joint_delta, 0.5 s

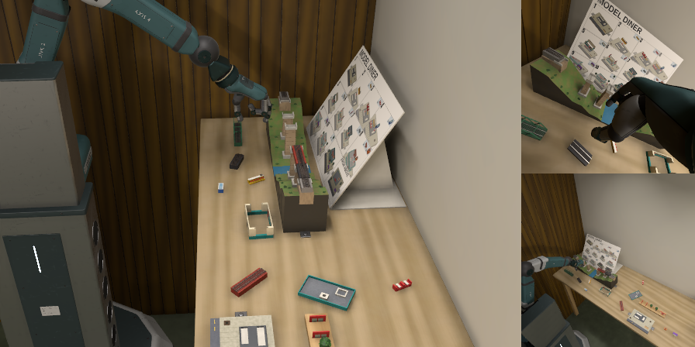R joints 87 14 114 14 16, 112 -542 137, 17 -4 -98, -17 -99 1, 34, tips 15 13 124, 15 80 125, 6 44 74. Torso joints 581. Base. Camera -1305 -440 867, 84 -7 -54, -8 -100 1

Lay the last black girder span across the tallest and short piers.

R512523621364482501t500500500i500500500m500500500 B500500500
